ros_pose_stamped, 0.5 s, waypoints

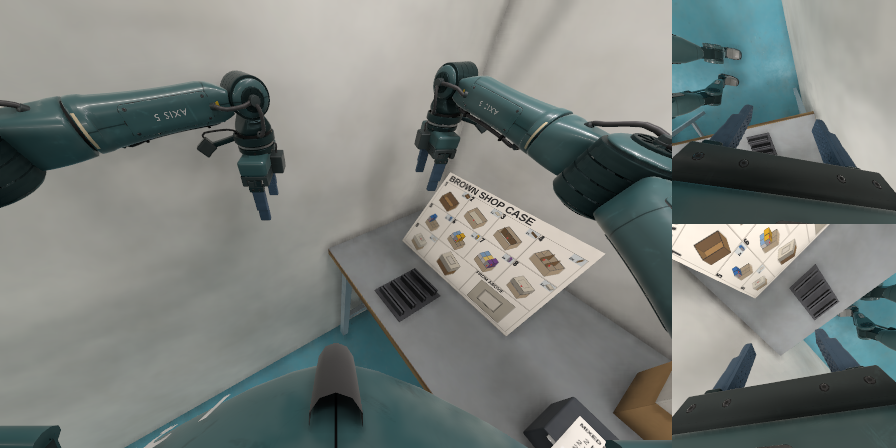R 623 -230 354, 0 0 -100, -100 -3 0, 82. L 516 147 352, 0 1 -100, 100 3 0, 82. Base. Head 0 42. Camera 113 0 647, 74 0 -67, 0 -100 0
right_pose: {position: {x: 0.6230, y: -0.2304, z: 0.3544}, orientation: {x: -0.717, y: 0.697, z: 0.002, w: 0.000}}
right_gripper: {position: 0.0817}
left_pose: {position: {x: 0.5156, y: 0.1474, z: 0.3525}, orientation: {x: -0.697, y: -0.717, z: -0.003, w: 0.004}}
left_gripper: {position: 0.0817}
base: {forward: 0.0000, left: 0.0000, turn_left: 0.000}
head: {pan: 0.000, tilt: 0.731}

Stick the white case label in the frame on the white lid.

right_pose: {position: {x: 0.5983, y: -0.2285, z: 0.3426}, orientation: {x: -0.781, y: 0.624, z: -0.013, w: 0.026}}
right_gripper: {position: 0.0697}
left_pose: {position: {x: 0.5158, y: 0.1469, z: 0.3519}, orientation: {x: -0.697, y: -0.717, z: -0.003, w: 0.002}}
base: {forward: 0.0000, left: -0.0001, turn_left: 0.000}
head: {pan: 0.002, tilt: 0.731}
